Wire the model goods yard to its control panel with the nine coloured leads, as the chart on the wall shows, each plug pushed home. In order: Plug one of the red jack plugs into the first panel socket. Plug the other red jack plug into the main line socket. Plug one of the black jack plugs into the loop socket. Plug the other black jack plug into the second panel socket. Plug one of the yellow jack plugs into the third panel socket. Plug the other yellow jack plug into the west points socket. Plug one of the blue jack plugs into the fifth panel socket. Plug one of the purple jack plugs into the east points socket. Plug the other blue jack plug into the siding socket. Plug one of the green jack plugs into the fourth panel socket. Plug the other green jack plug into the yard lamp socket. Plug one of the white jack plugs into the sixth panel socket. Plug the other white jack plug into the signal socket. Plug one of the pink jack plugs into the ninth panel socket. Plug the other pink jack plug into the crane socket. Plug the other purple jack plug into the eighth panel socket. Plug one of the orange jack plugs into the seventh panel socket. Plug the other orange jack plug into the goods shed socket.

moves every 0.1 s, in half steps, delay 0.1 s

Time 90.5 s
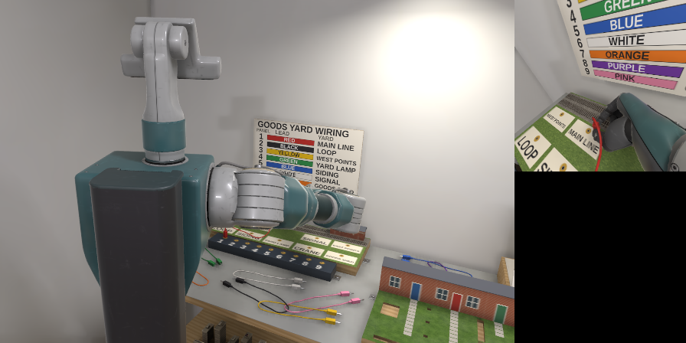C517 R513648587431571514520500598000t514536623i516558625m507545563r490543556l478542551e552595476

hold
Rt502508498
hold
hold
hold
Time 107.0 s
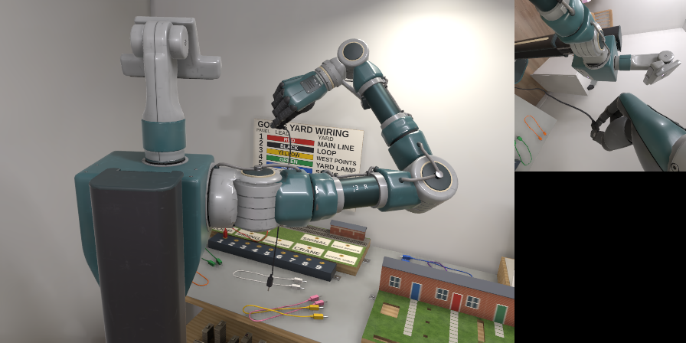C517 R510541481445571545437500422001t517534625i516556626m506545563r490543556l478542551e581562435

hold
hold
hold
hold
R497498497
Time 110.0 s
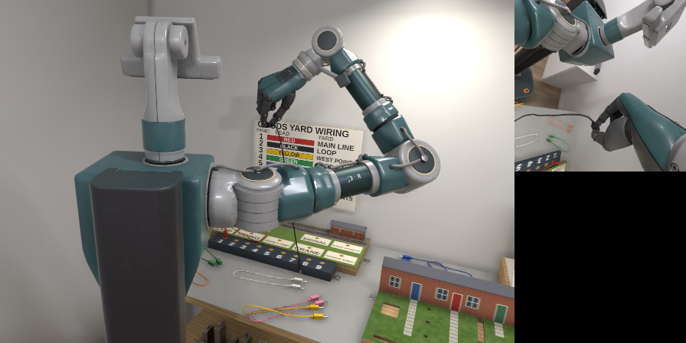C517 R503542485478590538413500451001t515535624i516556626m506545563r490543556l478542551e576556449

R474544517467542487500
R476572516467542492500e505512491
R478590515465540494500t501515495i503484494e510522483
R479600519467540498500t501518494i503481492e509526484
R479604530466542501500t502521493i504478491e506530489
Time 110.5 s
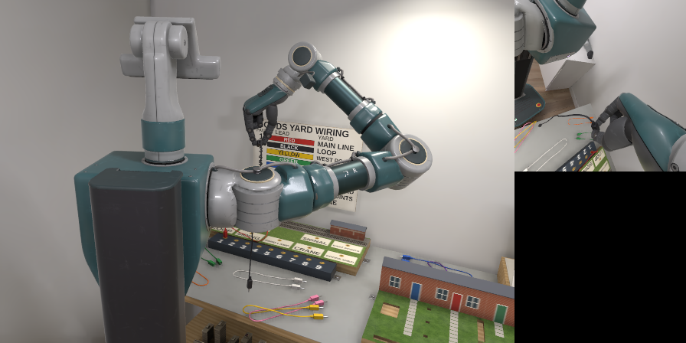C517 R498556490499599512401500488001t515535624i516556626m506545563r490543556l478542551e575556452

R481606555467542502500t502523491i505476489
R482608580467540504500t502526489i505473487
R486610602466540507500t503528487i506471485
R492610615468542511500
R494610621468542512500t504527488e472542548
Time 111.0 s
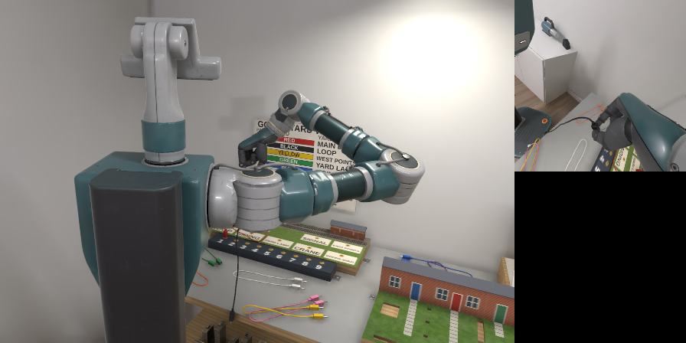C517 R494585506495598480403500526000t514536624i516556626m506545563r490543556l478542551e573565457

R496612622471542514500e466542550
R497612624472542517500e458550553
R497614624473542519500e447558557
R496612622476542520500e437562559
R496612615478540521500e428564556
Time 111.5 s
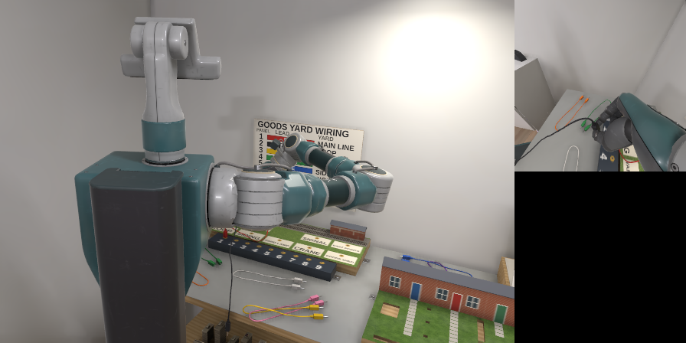C517 R492615538469586458420501560000t514535624i516556626m506545563r490543556l478542551e562578471

R498606600483536522500e422564554
R499598580488530518500e421556546
R497580548494518511500t506527488
R495560521498510505500
R498538505501504502500
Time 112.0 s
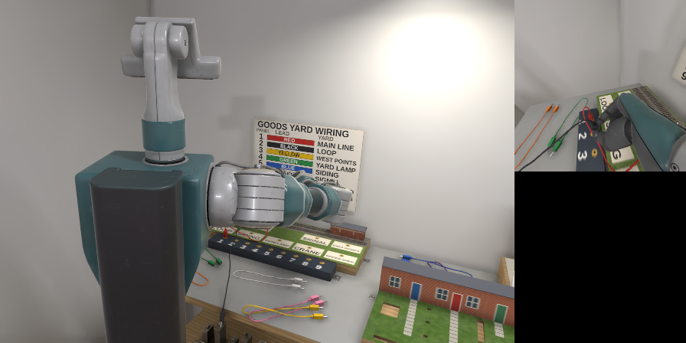C517 R491642562444571457440501580000t514535624i516556626m506545563r490543556l478542551e543593484

R500520500t505524490i505474487
R497506499t503516495i503482493
Rt503513496i502486494
R497498497
Ri502486495
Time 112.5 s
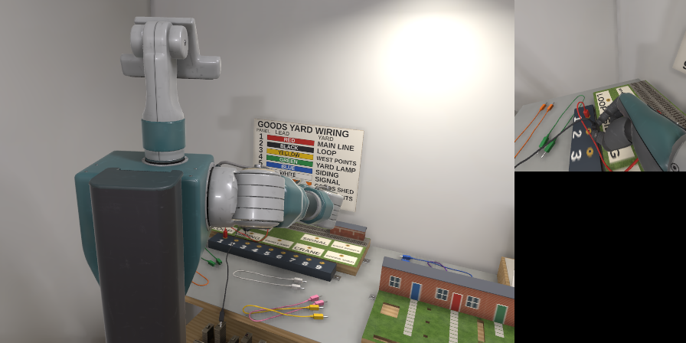C517 R491647563443571458441500581001t515534624i516556626m506545563r490543556l478542551e539596485

hold
hold
hold
R497490499
R497480499500502500500
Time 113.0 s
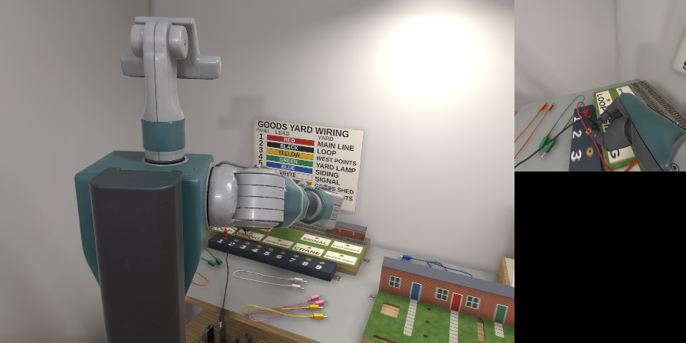C517 R491647563443571458441500581001t515534624i516556626m506545563r490543556l478542551e540596485

R496466506500508500500
R494454517500514500500
R489448537500522500500
R483452554500530500500
R478468571500534500500e475478523
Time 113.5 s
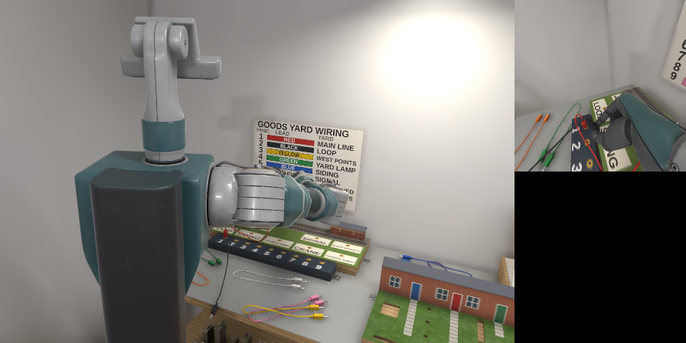C517 R490638568439571464449500586001t515534624i516556626m506545563r490543556l478542551e542592485

R478482575502538499500t503515495i503484494
R475496562502538499500t503518494i503482493
R475510540500538500500t503521493i504479491
R477526511500536500500t504524491i505477489
R480540487502534499500t504526489i505474487
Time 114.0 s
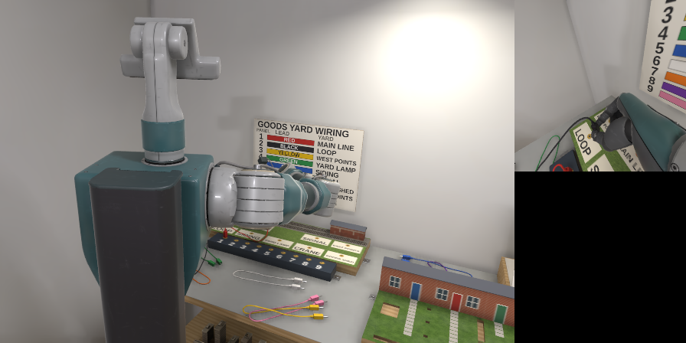C517 R483635586431571486480500598001t515534624i516556626m506545563r490543556l478542551e538589488

R485546478502524499500t504524491i505476489
R489546483500516500500t503516495i503484494
R492536490t502514496i502487495
R495524493
hold
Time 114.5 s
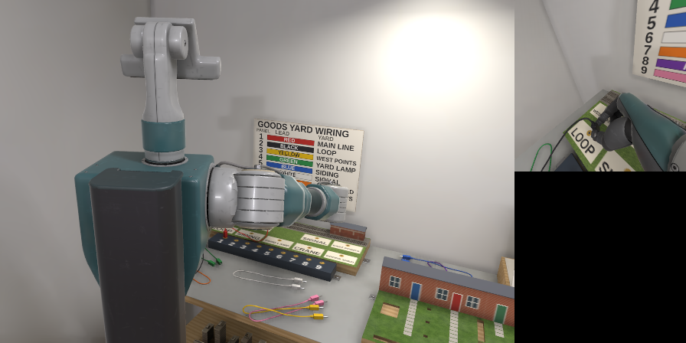C517 R480646583429571500500500600001t516534625i516556626m506545563r490543556l478542551e543593484

hold
hold
hold
R479504502500500504500e483506507
R462510506501500508500t502513496
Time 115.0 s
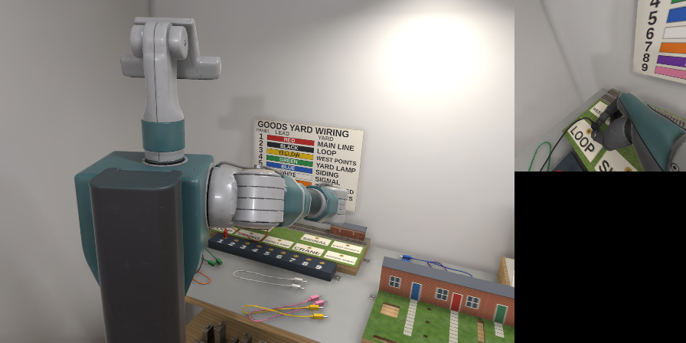C517 R480647583429570500500500600001t516534625i516556626m506545563r490543556l478542551e543593484

R457512506500500506500i502488496
R470512505500500504500t502512496
R484508502
R495510498
R499508496t501511497i502488496
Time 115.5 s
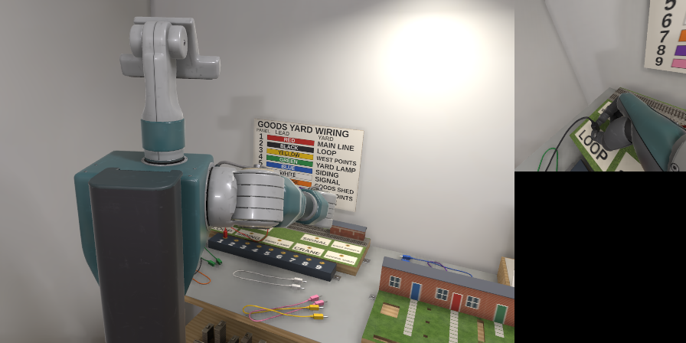C517 R472651585426567499499500600001t516534625i516556626m506545563r490543556l478542551e537597486

R499506498
R495504498
hold
R497500499
R502498499
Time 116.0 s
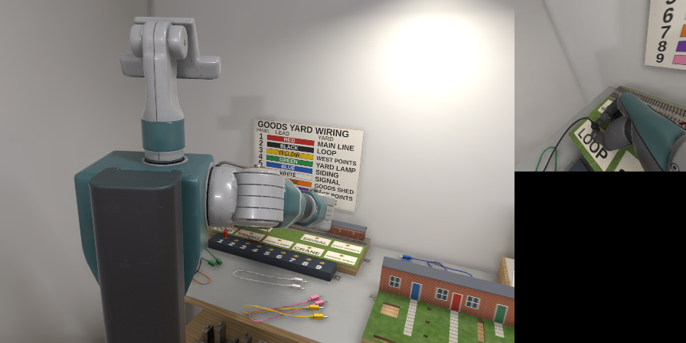C517 R472652585426567499500500600002t515534625i516556626m506545563r490543556l478542551e536599486

R501500497
R499502496
hold
hold
hold
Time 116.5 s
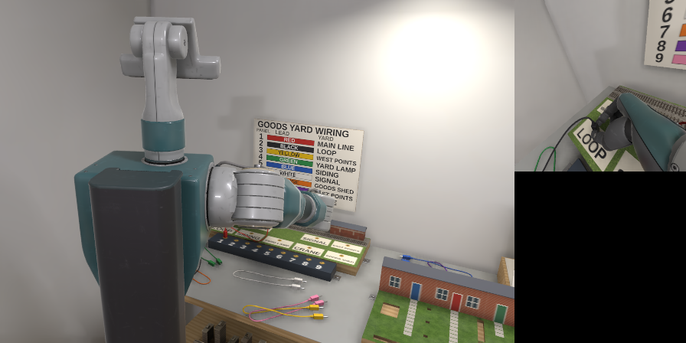C517 R472653585426567499500500600002t516534625i516556626m506545563r490543556l478542551e535599486

R497504497
R497510497
R496516495t501513496i502487495
R498518494t501516495i503485494
R499518496500500500500t501518494i503483493
R499520496t501521492i504481492
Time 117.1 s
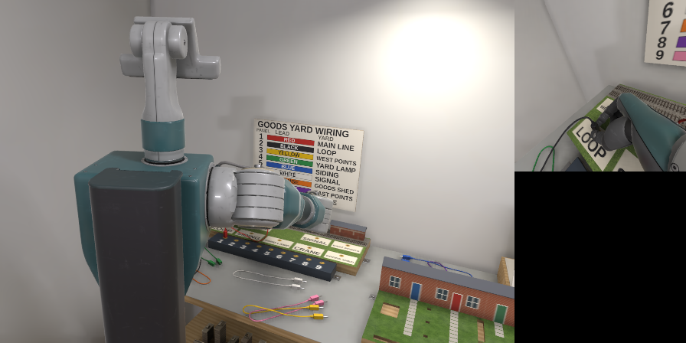C517 R472654585425567500500500600001t517534625i516555626m506545563r490543556l478542551e534601486

Rt500523491i503479491
Rt500525490i504477489
Ri504477489
R496508495
hold
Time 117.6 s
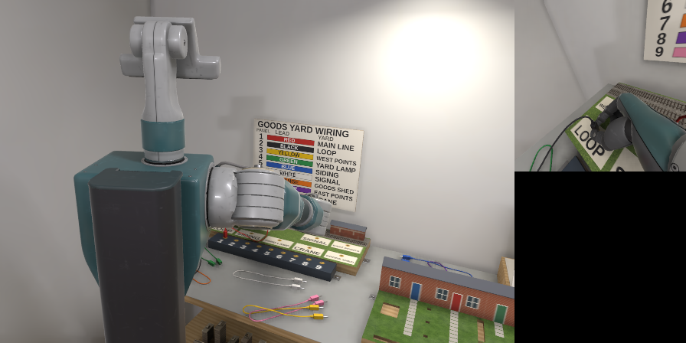C517 R473656585425566500500500600001t517534625i518555626m506545563r490543556l478542551e533602486

hold
R496512495
R496516495
hold
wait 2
R496510495t499513496i501488495
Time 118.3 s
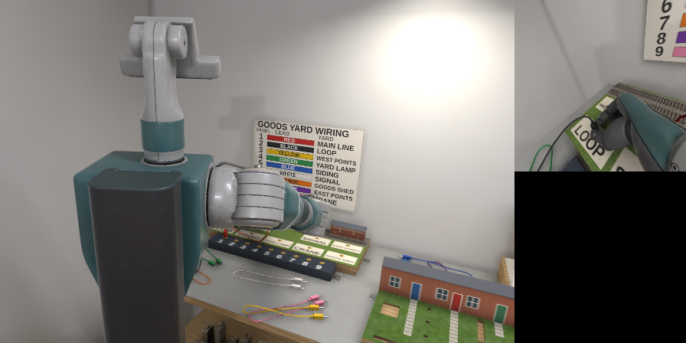C517 R473656585425566500500500600001t518534625i517555626m506545563r490543556l478542551e533602486

R496504495t500501500i500500501
Rt500499500i500501500
Rt500498500i500501500
Rt500498500i500502499
Rt500498500i500503500
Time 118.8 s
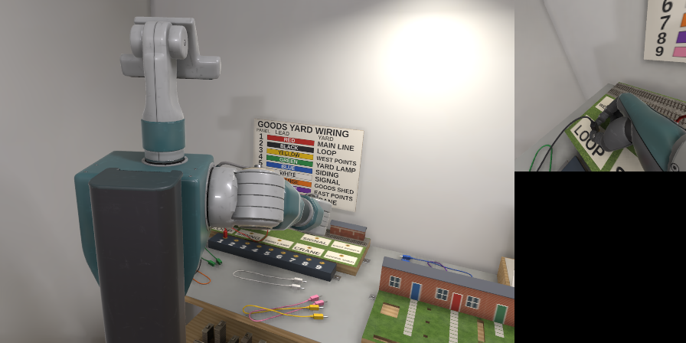C517 R473656585425566500500500600004t518532625i517557626m506545563r490543556l478542550e533602486

Rt499492499i499511499m500499504r500499504l500498503
R496502495t497492499i498512499l500498504
Rt496492499i497512499m500499508r500498507l501498508
R499500498t496495500i497508500m500499507l501499506
R506494498t498503500i499502500m500500507r500499505l501499506
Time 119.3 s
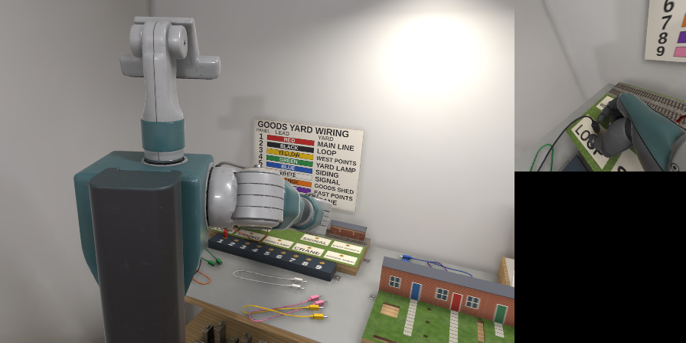C517 R472656585425567500500500600016t516524624i515568624m506543569r490541562l479539556e533602486

R516486496t500513498i501491499m500500502r500500501l500500501
R530468495500498500500t501522495i503481496m500500497r500500498l500500498
R535450491500496500500t502522493i503479494m500500497l501500497
R528436478500488500500t501515495i502485495m500500497r500500497l501500497e538466494
R512430465500478500500t499485504i498512504m500500502r500500502l500500502
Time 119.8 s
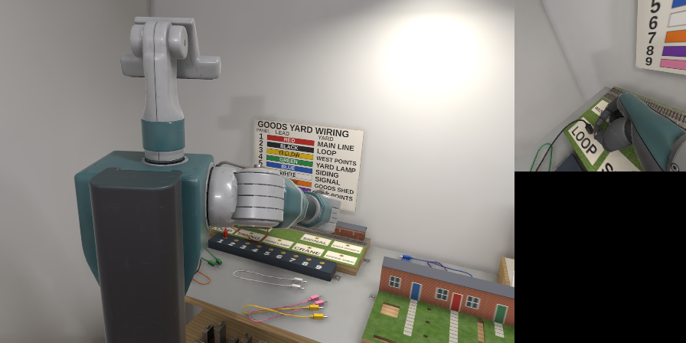C517 R479649584426567498498501600000t516543620i517554621m506543570r490540562l479539557e539599484

R490436448501470497500m500499503r500499503
R470450430501464497500
R457470414499460498500m500500502r500500502
R451488403499460498500e519498484
R452496399501462497500m500501501e519500484
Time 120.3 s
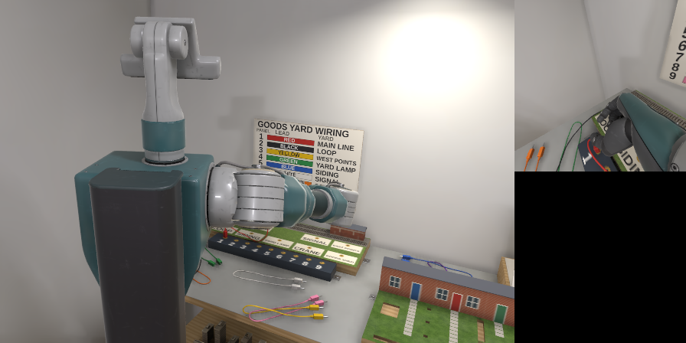C517 R474636566431568476468500595011t515528624i515566625m507542573r490540565l479539559e548592480

R454496400502460499500e516504485
R454500400500460500500e509508490
R450502401499460498500e503508492
R450504401499460498500e499508496
R452508405502460499500e494510500
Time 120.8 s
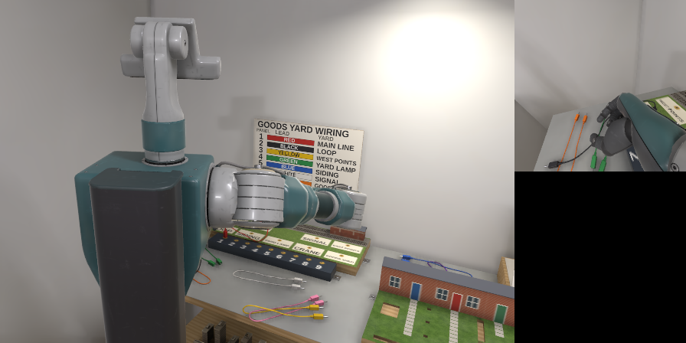C517 R462636538445570454437500577013t515527624i515566625m507543574r490540566l479539559e553593476

R458524415502462499500e486518503
R463540428502462499500e476526510
R471558443500466500500e469532510
R477564458500474500500
R485552474500484500500
